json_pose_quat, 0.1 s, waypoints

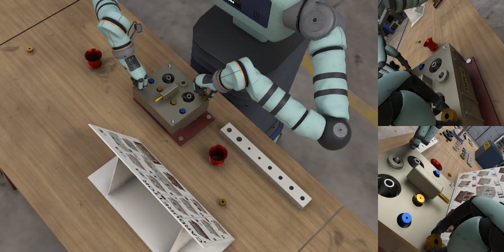R 459 -98 923, 0 0 -100, 25 97 0, 6, tips 9 25 104, 16 50 106, 5 38 58. L 354 68 925, 0 0 -100, -29 96 0, 8, tips 13 -23 105, 13 -50 105, 5 -38 52. Base. Camera 1057 512 2143, -42 -29 -86, -65 76 6
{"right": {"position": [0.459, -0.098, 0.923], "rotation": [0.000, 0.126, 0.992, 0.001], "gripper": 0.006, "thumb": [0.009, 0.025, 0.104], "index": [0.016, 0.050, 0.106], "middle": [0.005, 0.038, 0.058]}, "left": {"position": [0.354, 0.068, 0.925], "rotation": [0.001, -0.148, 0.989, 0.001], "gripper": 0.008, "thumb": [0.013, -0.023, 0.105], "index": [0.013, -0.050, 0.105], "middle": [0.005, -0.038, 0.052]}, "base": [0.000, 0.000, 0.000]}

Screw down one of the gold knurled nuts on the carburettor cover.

{"right": {"position": [0.459, -0.098, 0.924], "gripper": 0.000, "thumb": [0.015, 0.036, 0.101], "index": [0.015, 0.040, 0.102], "middle": [0.005, 0.037, 0.058]}, "left": {"position": [0.354, 0.067, 0.925], "rotation": [-0.002, -0.148, 0.989, -0.001], "gripper": 0.000, "thumb": [0.013, -0.034, 0.102], "index": [0.014, -0.041, 0.103], "middle": [0.005, -0.037, 0.053]}}
